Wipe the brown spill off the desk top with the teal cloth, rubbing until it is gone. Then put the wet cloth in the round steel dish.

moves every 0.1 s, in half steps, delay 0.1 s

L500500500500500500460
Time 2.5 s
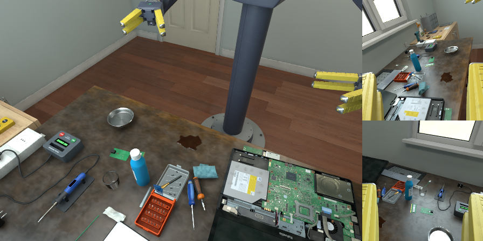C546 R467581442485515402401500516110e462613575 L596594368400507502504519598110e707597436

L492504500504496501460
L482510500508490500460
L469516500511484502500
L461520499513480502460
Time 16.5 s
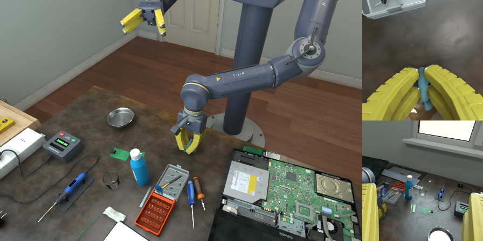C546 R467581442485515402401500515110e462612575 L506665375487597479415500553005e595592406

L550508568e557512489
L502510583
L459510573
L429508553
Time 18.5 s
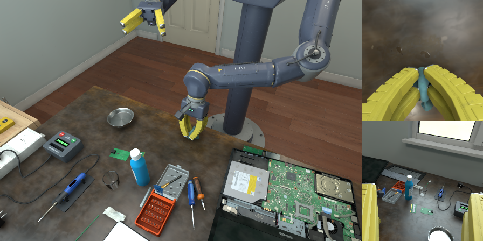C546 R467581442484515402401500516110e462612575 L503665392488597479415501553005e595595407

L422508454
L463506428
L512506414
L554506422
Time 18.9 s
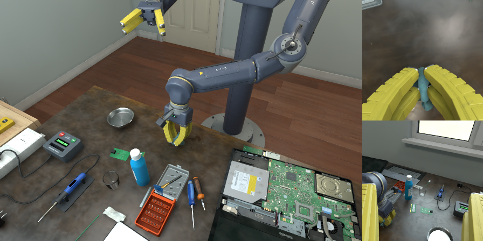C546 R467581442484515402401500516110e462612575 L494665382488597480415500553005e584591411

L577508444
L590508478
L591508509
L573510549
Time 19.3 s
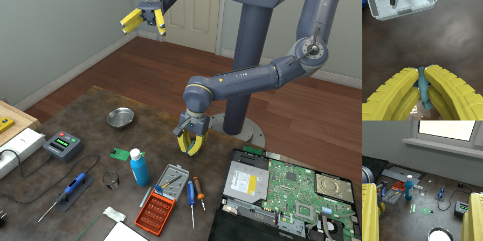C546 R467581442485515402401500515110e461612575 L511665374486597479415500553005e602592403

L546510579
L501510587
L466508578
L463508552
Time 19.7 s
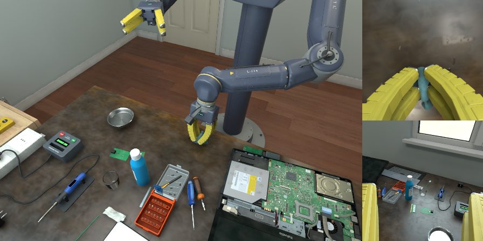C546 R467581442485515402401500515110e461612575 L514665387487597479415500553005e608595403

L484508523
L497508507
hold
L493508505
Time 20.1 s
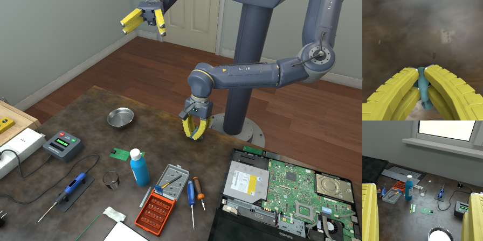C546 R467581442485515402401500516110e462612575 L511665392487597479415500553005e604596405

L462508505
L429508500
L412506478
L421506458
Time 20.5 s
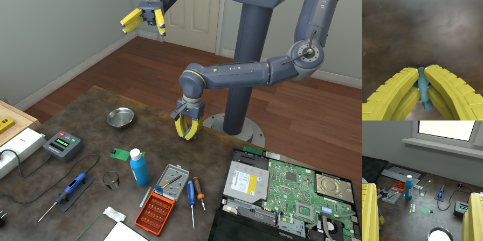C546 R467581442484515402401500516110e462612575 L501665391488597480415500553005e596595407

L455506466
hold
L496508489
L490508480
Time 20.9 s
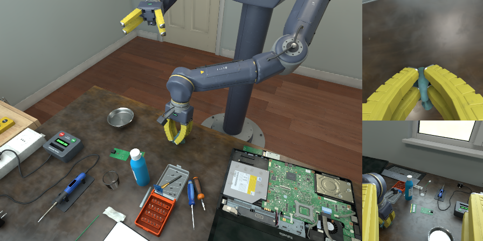C546 R467581442485515402401500516110e462612575 L493665386487597480415500553005e585592411

L497506474
L509506474
L523508481
L529508494
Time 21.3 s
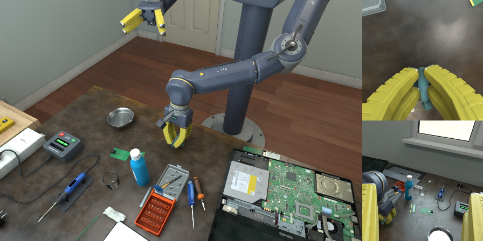C546 R467581442485515402401500516110e462612575 L494665382487597480415500553005e584591411

L525508511
L517508515
L515508483
L526508446
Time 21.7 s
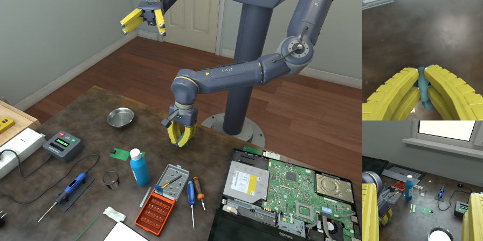C546 R467581442485515402401500515110e462612575 L497665383487597479415500553005e588592409

L555508438
L579508466
L583508516e592510468
L566508556
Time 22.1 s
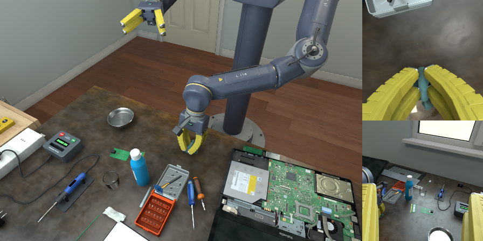C546 R467581442485515402401500515110e461612575 L510665376486597479415500553005e601592404

L520510580
L471510581
L430508559
L416508518
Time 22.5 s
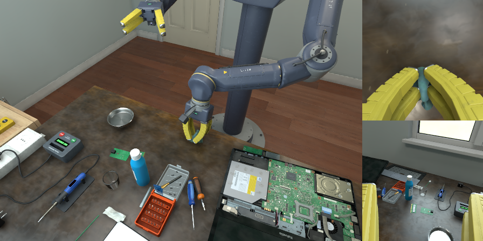C546 R467581442485515402401500516110e461612575 L509665389487597479415500553005e604594404

L428508467
L456506431
L509506423
L556508444
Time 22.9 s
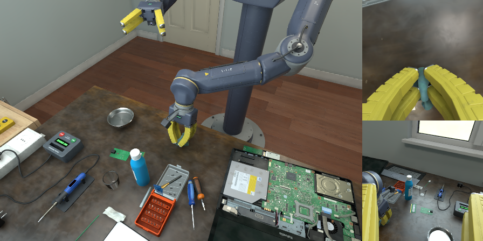C546 R467581442484515402401500516110e462612575 L497665382488597480415500553005e588591409

L582508480
L579508519
L543508555
L501508569
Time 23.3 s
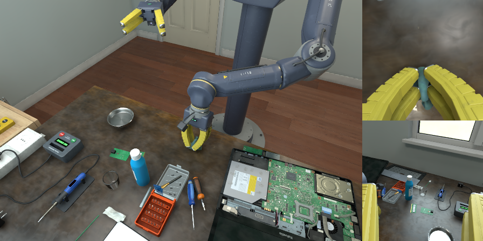C546 R467581442485515402401500515110e461612575 L511665382486597478415500553005e604593403

L460510555
L437508522
L438508484
L455508458
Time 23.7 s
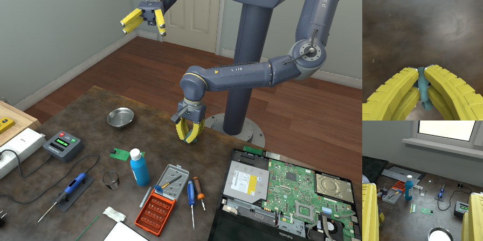C546 R467581442484515402401500516110e462612575 L501665387488597480415500553005e593593407

L496506450
L534506457
L557508479
L554508504
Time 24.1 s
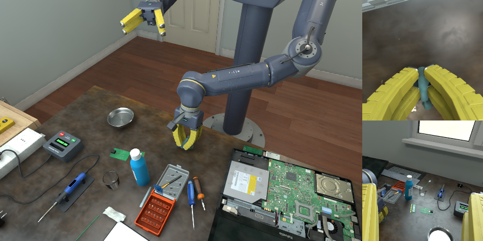C546 R467581442485515402401500516110e462612575 L503665379487597479415500553005e593592407

L534508530
L510508543
L483508536
L466508523
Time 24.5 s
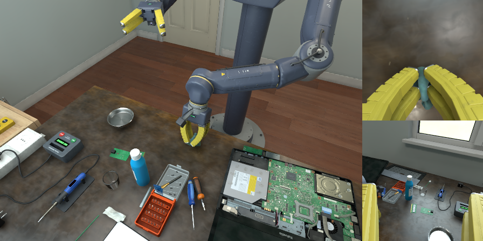C546 R467581442485515402401500515110e461612575 L508665384487597479415500553005e601594404

L459508518
L460508516
L468508504
L477508488
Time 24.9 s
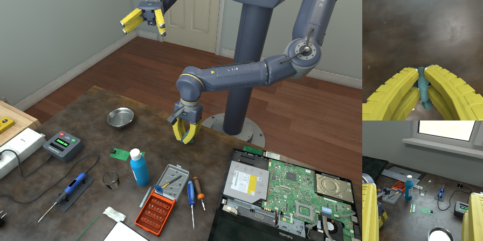C546 R467581442484515402401500516110e462612575 L500665387488597479415500553005e592593408

R501500504 L494508479
R502498512 L508508476
R505496524 L521508484
R505496534 L529508494
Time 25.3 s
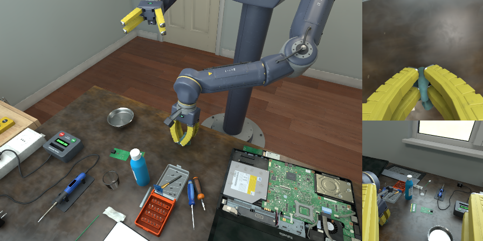C546 R467581445484515402401500516110e461612577 L500665384487597480415500553005e592593408

R506494544 L527508511
R508492549e501494547 L514506522
R508492553 L500490522
R508492553 L489470516
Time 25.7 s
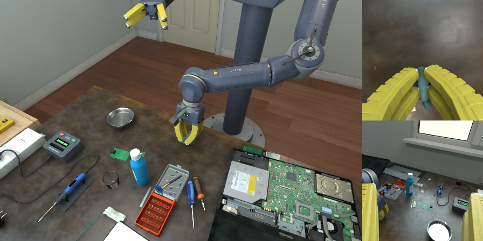C546 R469579455484515402401500516110e461610587 L503664387487597479415500553005e596593407

R508492553 L478446511
R510492551 L466434513498502502500
R507492546 L447436521495512507500
R506494540 L426444529490520512500
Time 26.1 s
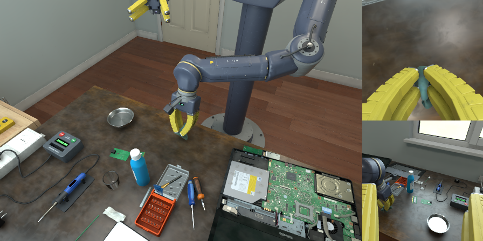C546 R471578464484515402401500516110e461607596 L498654389485596478416499554005e593590405

R503496528 L411468536487524515500
R503498518e506496519 L403488537487526515500
R502498508 L402500540487526515500
L402502540485526517500
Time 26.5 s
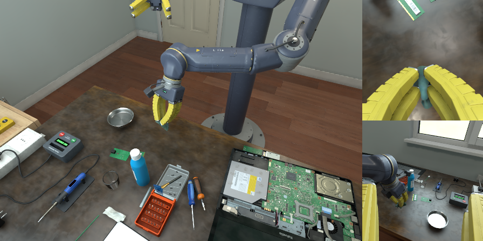C546 R471577470484515402401500516110e461604604 L476648397471592474428497570005e580587411

L402504540485526517500
L400504540485526517500
L400502540487526517500
L402504540487526519500
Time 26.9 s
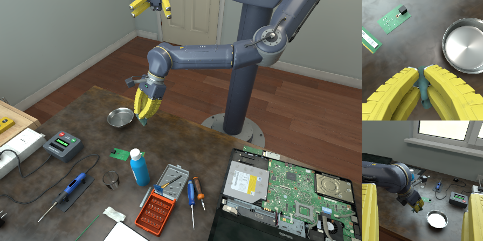C546 R471577470484515402401500516110e461604604 L455648406456585472443497582005e567587421

L405504537487526517500
L413504535487524517500
L428502530489520514500
L445502523492514510500
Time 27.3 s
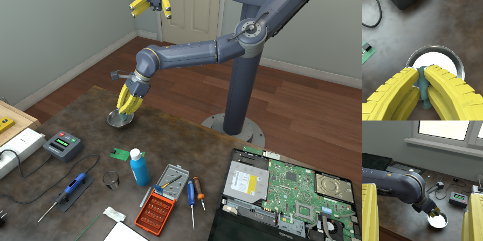C546 R471577470484515402401500516110e461604604 L439649412444578473456499590005e558586430

L470500512495508505500
hold
L500500498
hold
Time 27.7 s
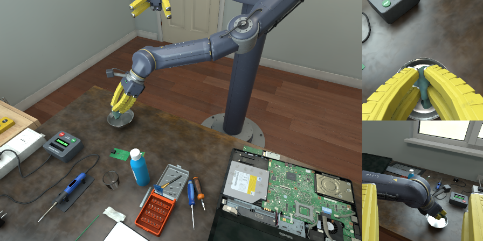C546 R471577470485515402401500516110e461604604 L434649414440576474460500592005e553585436

hold
hold
hold
hold
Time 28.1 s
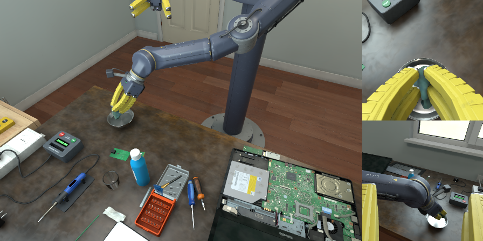C546 R471577470485515402401500516110e461604604 L433649414440576474460500592005e553585436

hold
hold
hold
hold
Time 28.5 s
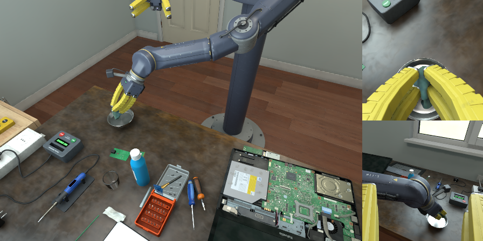C546 R471577470485515402401500516110e461604604 L433649414440576474460500592005e553585436

hold
hold
hold
hold
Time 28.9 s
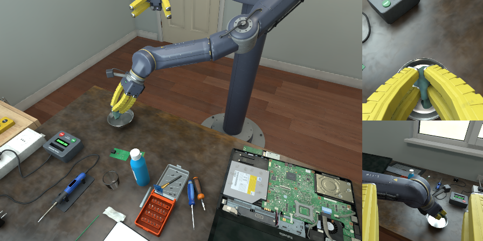C546 R471577470485515402401500516110e461604604 L433649414440576474460500592005e553585436

hold
hold
hold
hold
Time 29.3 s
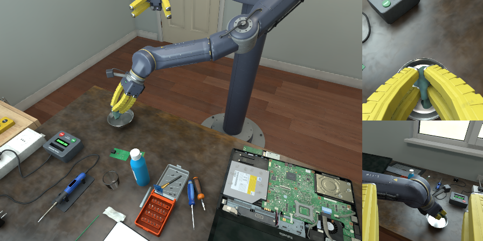C546 R471577470485515402401500516110e461604604 L433649414440576474460500592005e553585436

hold
hold
hold
hold
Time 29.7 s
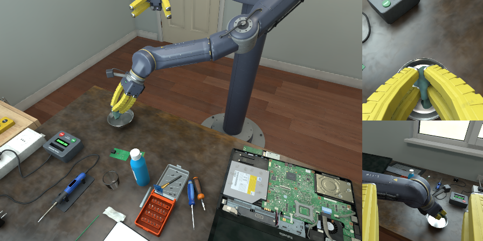C546 R471577470485515402401500516110e461604604 L433649414440576474460500592005e553585436

hold
hold
hold
hold
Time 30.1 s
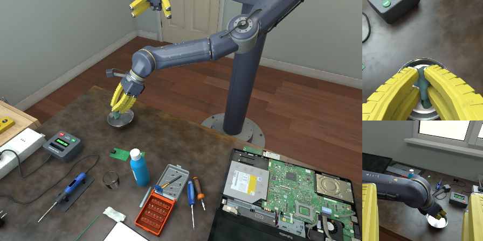C546 R471577470485515402401500516110e461604604 L433649414440576474460500592005e553585436

hold
hold
hold
hold
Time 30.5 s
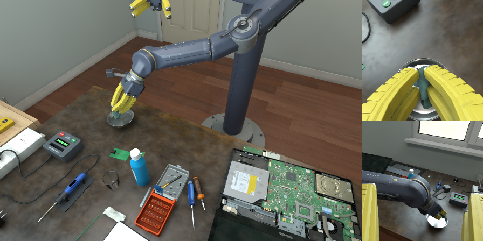C546 R471577470485515402401500516110e461604604 L433649414440576474460500592005e553585436

hold
hold
hold
hold
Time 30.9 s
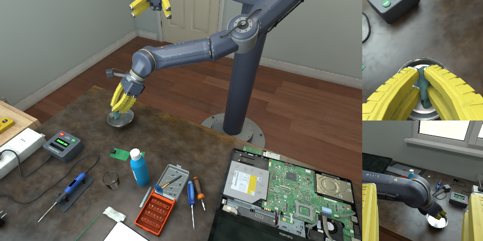C546 R471577470485515402401500516110e461604604 L433649414440576474460500592005e553585436

hold
hold
hold
hold
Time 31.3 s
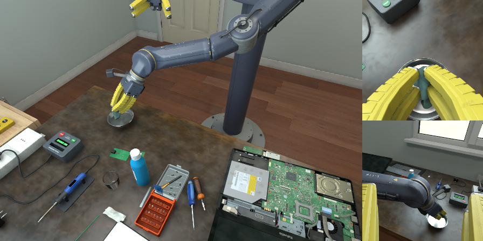C546 R471577470485515402401500516110e461604604 L433649414440576474460500592005e553585436

hold
hold
L502526500
L504548499
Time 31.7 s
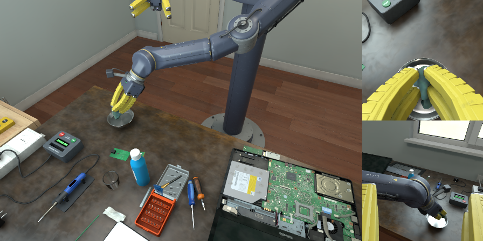C546 R471577470485515402401500516110e461604604 L433649414440576474460500592005e553585436

L504552499
L502540500
L500522502
hold
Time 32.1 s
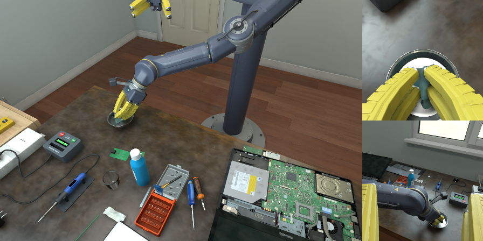C546 R471577470485515402401500516110e461604604 L434659414440576474460500592005e551588442

L502502500
hold
hold
L500502498500500500525
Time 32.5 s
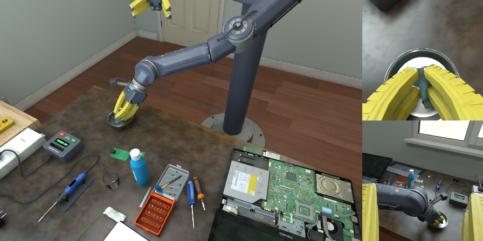C546 R471577470485515402401500516110e461604604 L434659414440576474460500592005e551588441

hold
hold
hold
hold
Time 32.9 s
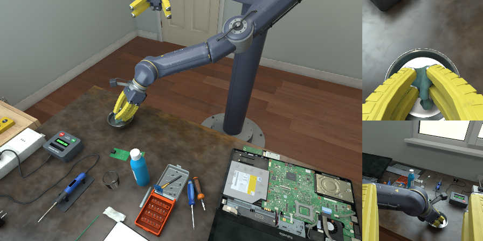C546 R471577470485515402401500516110e461604604 L434659414440576474460500592023e551588441

L500502502
hold
hold
hold
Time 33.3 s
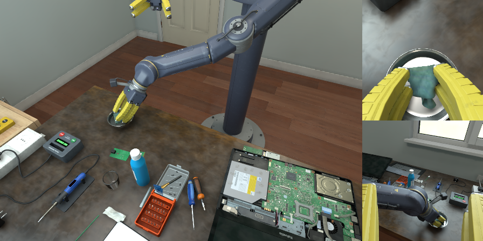C546 R471577470485515402401500516110e461604604 L434659414440576474460500592031e551588441

L507478503500500500540
L516452507500500500540
L524430510500500500540
L531422514500500500540
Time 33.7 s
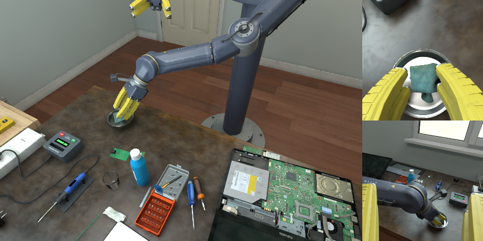C546 R471577470485515402401500515110e461604604 L437651416440576474460500592050e557588433

L540422517500500500540
L547426519500500500540
L542438518500502500532e539486452
L534452516
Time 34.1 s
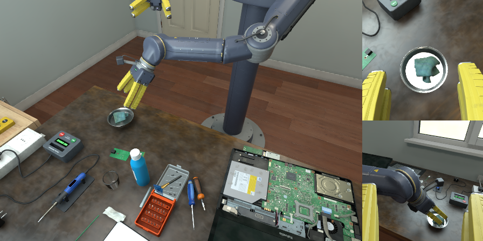C546 R471577470485515402401500515110e461604604 L446636419440575473460501592104e567587421

L518474509502500500500
L505490505
L500498500
hold
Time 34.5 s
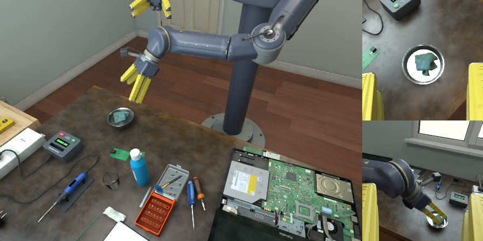C546 R471577470485515402401500516110e461604604 L448632421440575474460500592110e569586419

hold
hold
hold
hold
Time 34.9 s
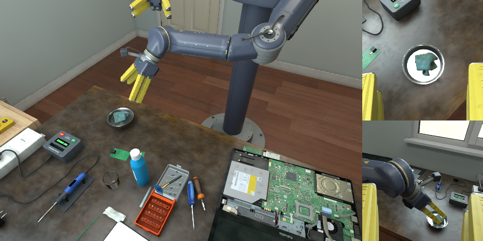C546 R471577470485515402401500516110e461604604 L448632420440575474460500592110e569585419

hold
hold
hold
hold
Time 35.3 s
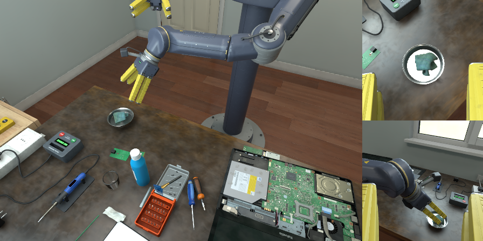C546 R471577470485515402401500516110e461604604 L448632420440575474460500592110e569585419

hold
hold
hold
hold
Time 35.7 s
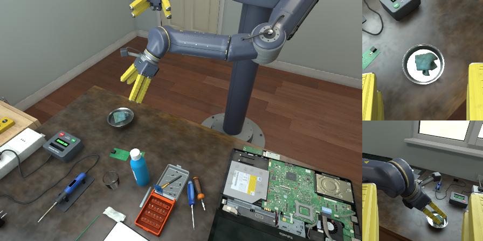C546 R471577470485515402401500516110e461604604 L448632420440575474460500592110e569585419

hold
hold
